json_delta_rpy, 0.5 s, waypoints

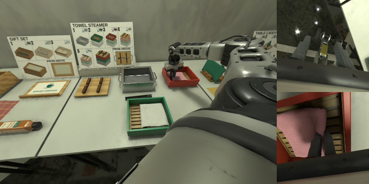R 367 -609 39, -11 -16 -98, 55 81 -20, 8. L 330 265 232, 0 0 -100, 23 -97 0, 55. Base. Head -40 46. Camera 102 -52 456, 53 -45 -72, -64 -77 0

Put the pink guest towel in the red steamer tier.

{"right": {"position": {"x": -1.2, "y": -1.4, "z": 6.5}, "rotation": {"roll": -0.4, "pitch": 0.2, "yaw": -0.4}, "grip": 0.29}, "left": {"position": {"x": 0.1, "y": 0.0, "z": 0.0}, "rotation": {"roll": 0.0, "pitch": 0.0, "yaw": 0.5}}}
